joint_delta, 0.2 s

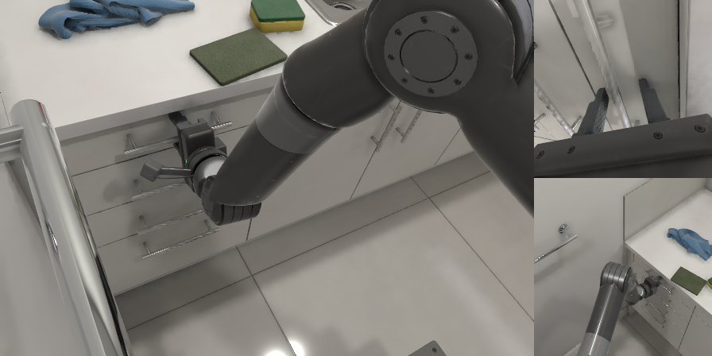R joints -29 57 -1 105 33 -55 81, 734 247 165, 94 -1 -33, 33 0 94, 45. Camera 211 447 765, 48 -39 -78, -47 -87 14

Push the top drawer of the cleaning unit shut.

R489487498531505491510501
